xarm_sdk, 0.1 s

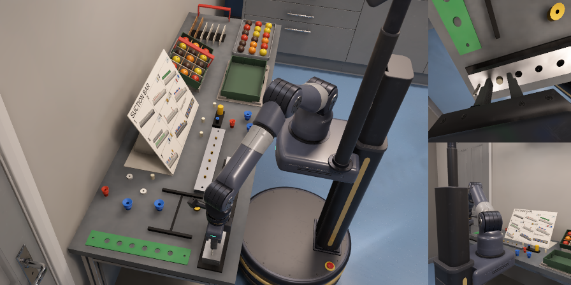R 321 553 52, 0 0 -100, 1 -100 0, 33. Base. Camera 227 1280 1213, 11 -70 -71, -98 -20 5
arm.set_servo_cartesian([320.7, 552.8, 52.1, -179.9, -0.1, 0.5])
arm.set_gripper_position(259)
base.move(0.0, 0.0, 0.0)

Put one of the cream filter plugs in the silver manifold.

arm.set_servo_cartesian([320.4, 552.6, 54.5, -179.8, -0.1, 0.4])
arm.set_gripper_position(260)
base.move(0.1, 0.0, 0.0)
